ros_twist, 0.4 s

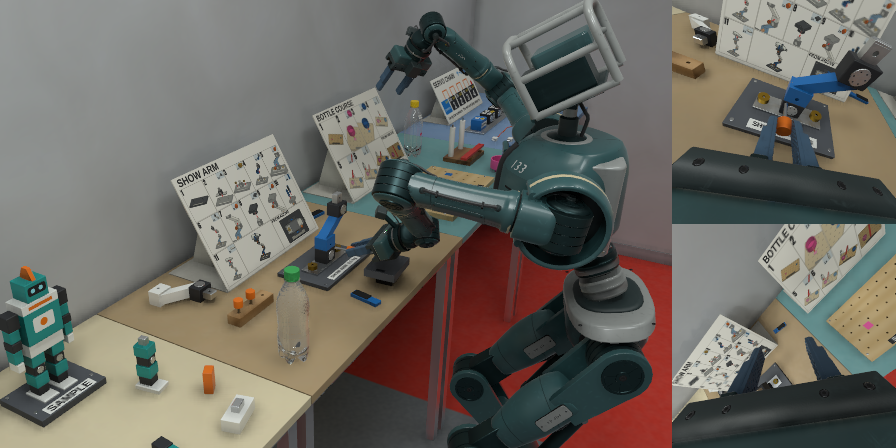R 440 -443 405, 52 -25 -82, -74 -61 -29, 58. L 481 -97 79, 85 -29 -44, -27 -96 10, 20. Base. Camera 245 1434 861, 16 -89 -42, -98 -18 0

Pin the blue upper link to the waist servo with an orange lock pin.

right_twist: {linear: {x: 0.000, y: 0.000, z: 0.000}, angular: {x: 0.00, y: 0.00, z: 0.00}}
right_gripper: {position: 0.058}
left_twist: {linear: {x: 0.027, y: -0.044, z: -0.009}, angular: {x: 0.17, y: -0.14, z: -0.15}}
left_gripper: {position: 0.001}
cmd_vel: {linear: {x: 0.000, y: 0.000}, angular: {z: 0.000}}
